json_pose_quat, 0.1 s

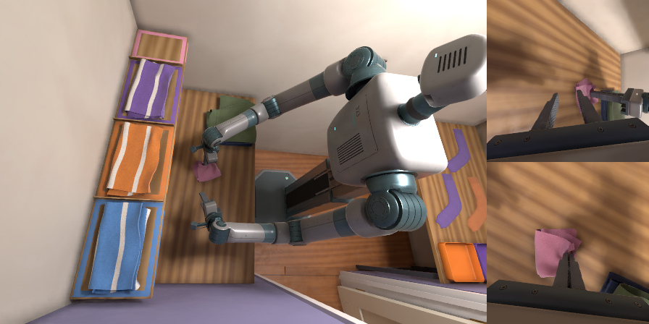R 581 -85 32, 8 10 -99, 29 -95 -7, 3. L 584 124 93, 27 -62 -74, 17 -73 67, 46. Base. Camera 584 338 1202, -16 -35 -92, -98 -1 17
{"right": {"position": [0.581, -0.085, 0.032], "rotation": [0.044, -0.987, -0.146, -0.045], "gripper": 0.003}, "left": {"position": [0.584, 0.124, 0.093], "rotation": [0.348, 0.924, 0.127, 0.096], "gripper": 0.046}, "base": [0.000, 0.000, 0.000]}

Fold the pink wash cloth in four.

{"right": {"position": [0.580, -0.084, 0.038], "gripper": 0.000}}
